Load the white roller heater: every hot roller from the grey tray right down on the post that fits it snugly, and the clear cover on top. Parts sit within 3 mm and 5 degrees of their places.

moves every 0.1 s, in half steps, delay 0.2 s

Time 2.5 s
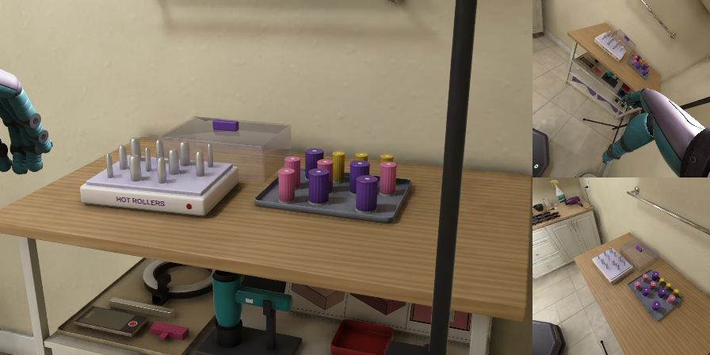C520 R437551383500600500531500595096t515488623i521606624m504606625r487607622l472604602e346517347

hold
B502500500
B509500500
B518501500
B527501500
B536502500
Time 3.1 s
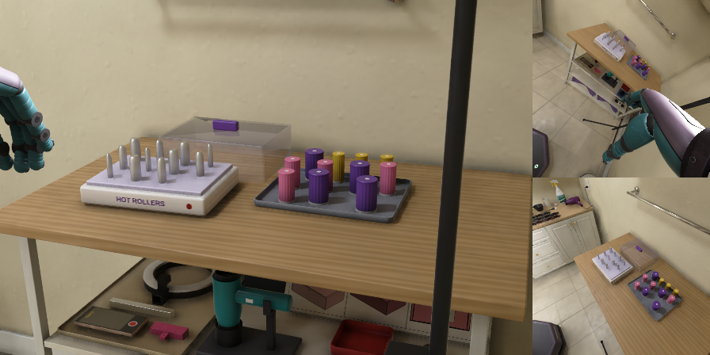C520 R437551386500600500531500595096t515488623i521606624m504606625r487607622l472604602e347517350

B544502501
B551503501
B557503501
B562503500
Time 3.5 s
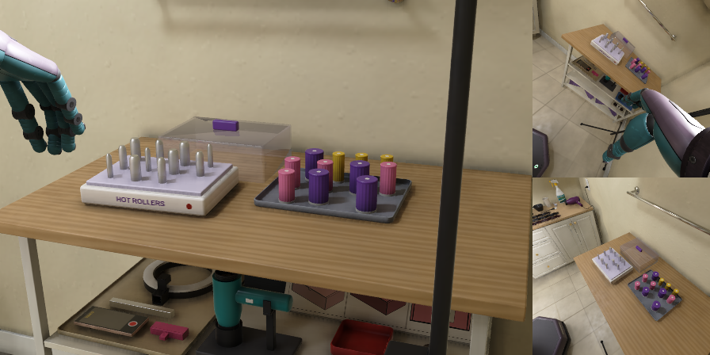C520 R441551400500600500530500595096t515488623i521606624m504606625r487607622l472604602e350517361

B567503500
B570503500
B573503501
B574503501
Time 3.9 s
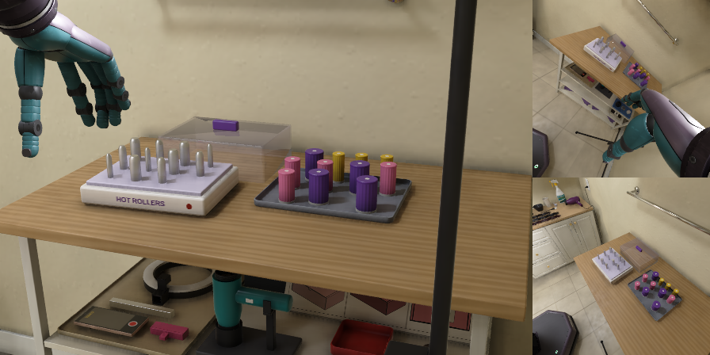C520 R449551429500600500530500595096t515488623i521606624m504606625r487607622l472604602e358517393

B574503501
B572503500
B569504500
B566504501
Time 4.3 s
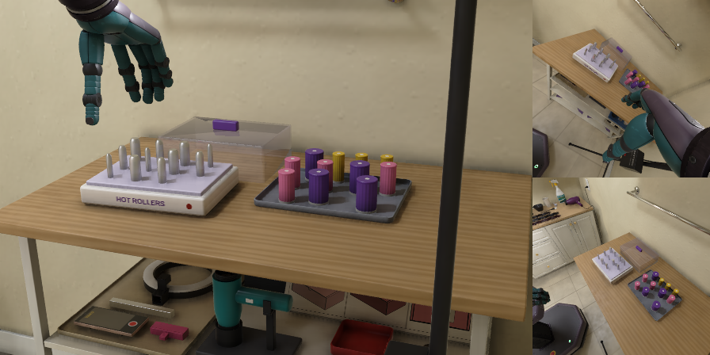C520 R456551456500600500530500595096t515488623i521606624m504606625r487607622l472604602e364517415

B562503501
B556502501
B549502500
B542502500
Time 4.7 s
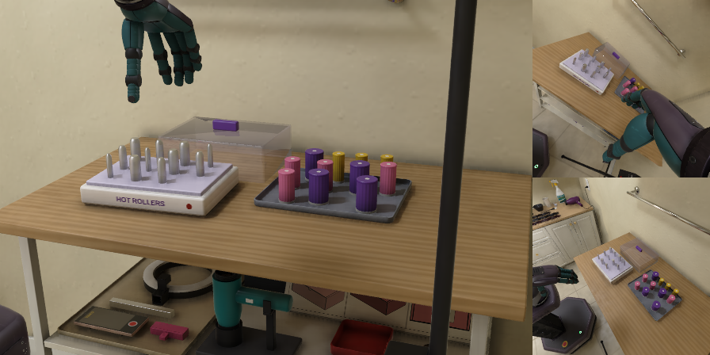C520 R463551482500600500530500595096t515488623i521606624m504606625r487607622l472604602e372517442

B534502500
B525501500
B516501500
B507500500
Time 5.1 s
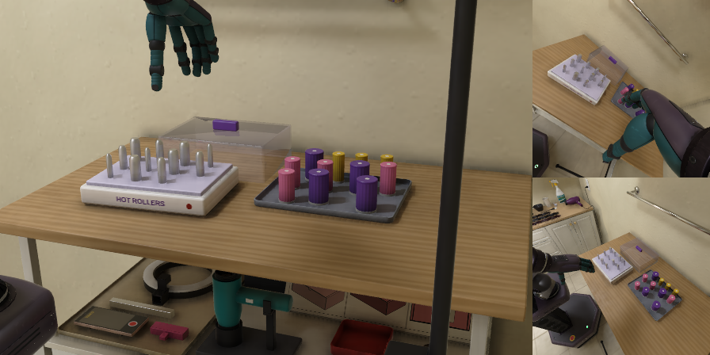C520 R467551498500600500530500595096t515488623i521606624m504606625r487607622l472604602e376517459

hold
hold
hold
hold
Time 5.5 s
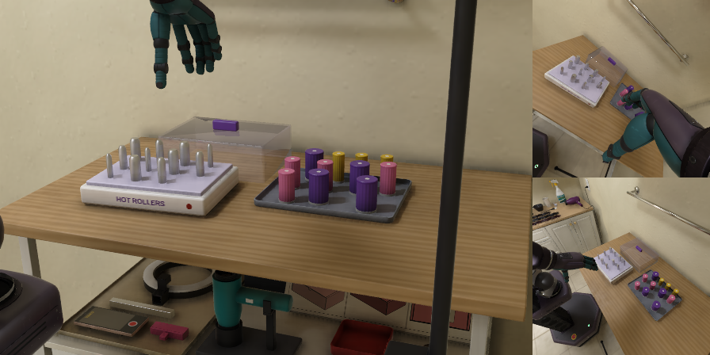C520 R468551500500600500530500595096t515488623i521606624m504606625r487607622l472604602e377517463

R500500500
Rr500499500
Ri501500500m501500500r500482501l500495503
Ri502500500r501452490l503467506
Ri502500500m502500500r502438461l507440489
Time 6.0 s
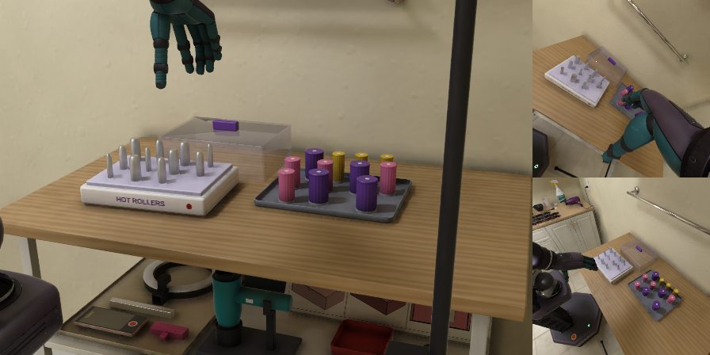C520 R468551500500600500530500595096t515488623i521606624m504606625r487605622l472604602e377517463

Rr502457450l507444460
Rr501484462l502472455
Rr501498481
Rl500502491
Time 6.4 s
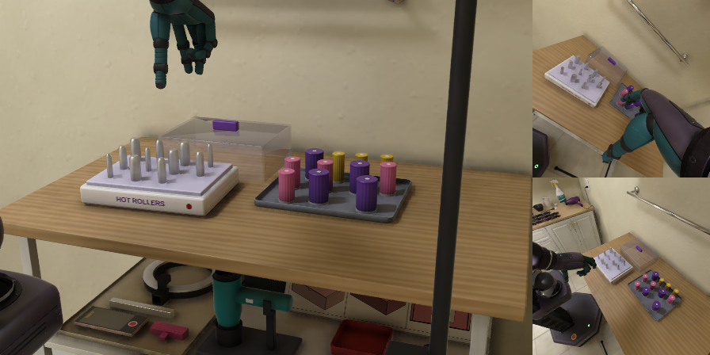C520 R468551500500600500530500595096t515488623i523606624m506606625r489540579l478538579e377517463

Rr500500496l501500496
hold
Re498492498
R500502500e498484498
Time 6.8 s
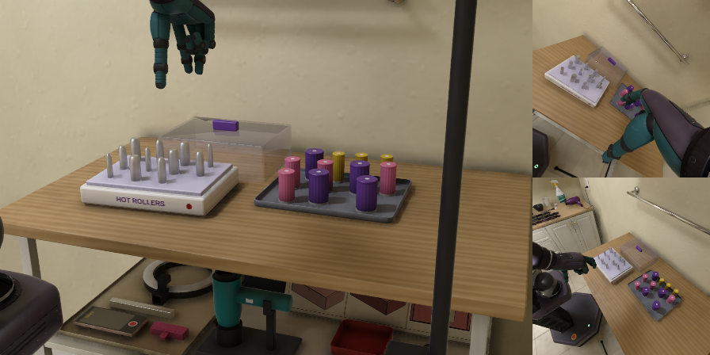C520 R468551500500600500530500595096t515488623i523606624m506606625r490540567l478539561e377517463

Re495474497
Re495468497
Re495462497
Re495456497
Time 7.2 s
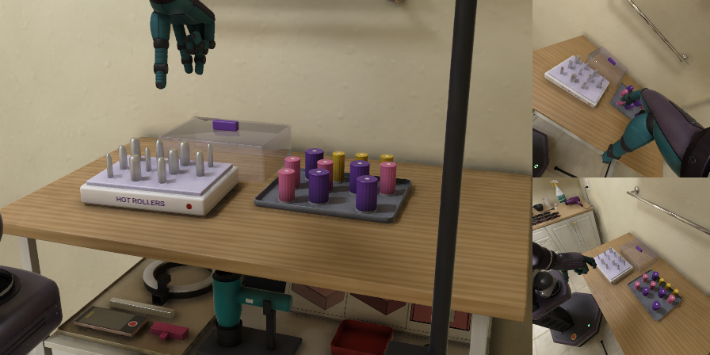C520 R468551500500600500530500595096t515488623i523606624m506606625r490540567l479539560e377515463

Re495450497
Re495446497
Re498444498
Re498444498
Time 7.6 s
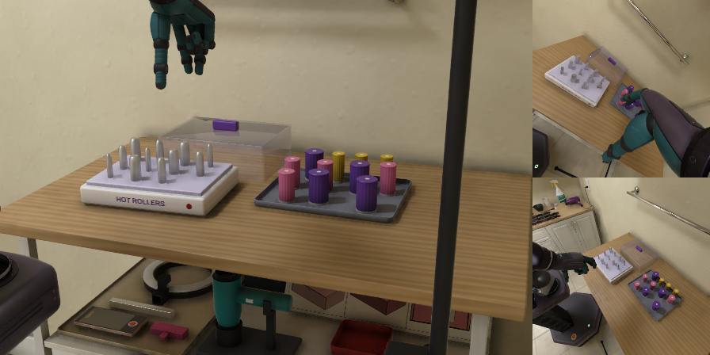C520 R468551500500600500530500595096t515488623i523606624m506606625r490540567l479539560e376508463

Re500444500
Re500444500
Re502444502
Re502448502
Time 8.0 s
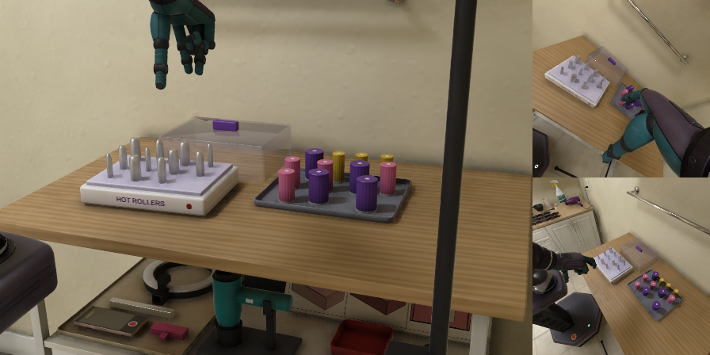C520 R468552500500600500530500595096t515488623i523606624m506606625r490540567l479539560e376497462

R500498500e502454502
Re504462501
hold
Re502480502
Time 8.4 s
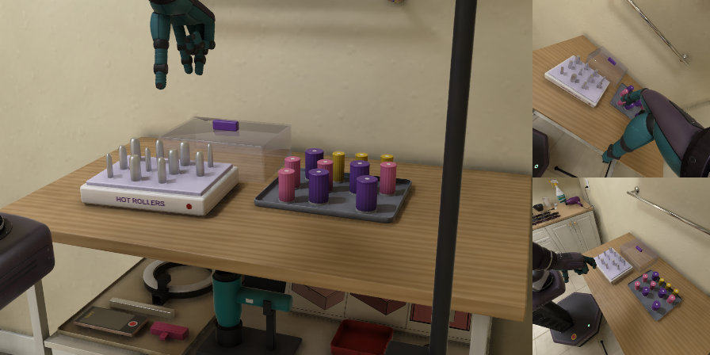C520 R468552500500600500530500595096t515488623i523606624m506606625r490540567l479539560e376491463

hold
hold
hold
hold
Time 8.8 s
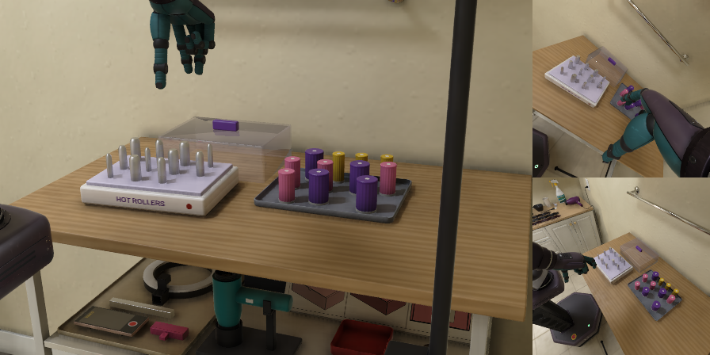C520 R468551500500600500530500595096t515488623i523606624m506606625r490540567l479539560e377487463

R519516525500492500500t500503501i500496501m500496500
R539534549500484500500t500512501i500485501m500488500
R553554571500478500500m500488500
R559564580500476500500t500512500i501489500m500488500
R559564580500474500500t500511500m500488500
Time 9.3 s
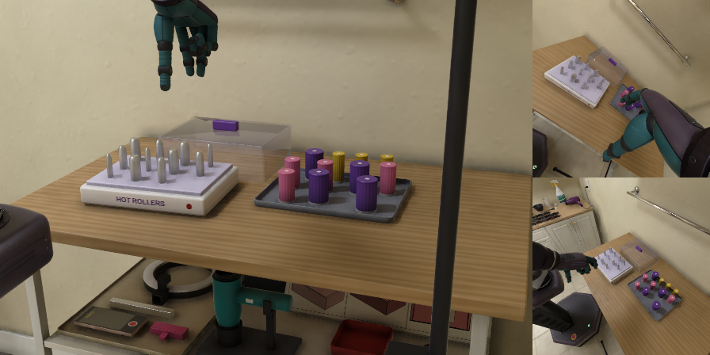C520 R470553503500600500527500596093t515492624i523599626m506601625r490540567l479539560e380486465

R559564580500474500500t500506500i500495500m500495500
R561564578502474500500t500506500i500496500m500495500
R561566578502474500500t500501500i500501500m500499500
R560566576502474500500t500512500i500496500m500494499r500500498l500500498
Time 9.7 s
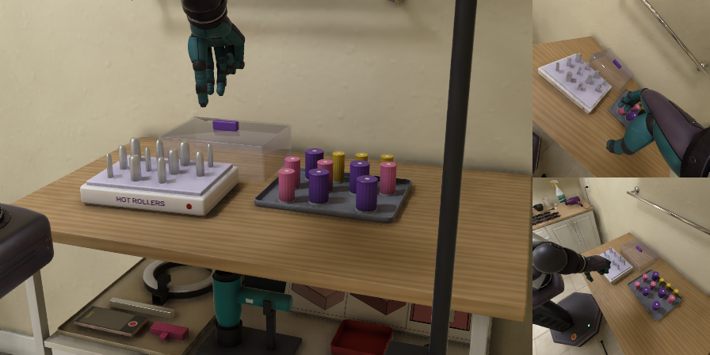C520 R481564517500600499511501599065t515507624i524587626m506587625r490540567l479539560e400487479

R558564576502474498500t500501500i500500499m500499500r500500499l500500499
R556564576502474498500t500512499i499493500m500494499r500500498l500500499
R552562575500476498500t500496500i500499500m500501500r500500501l500500501
R538546556500482500500i500500501
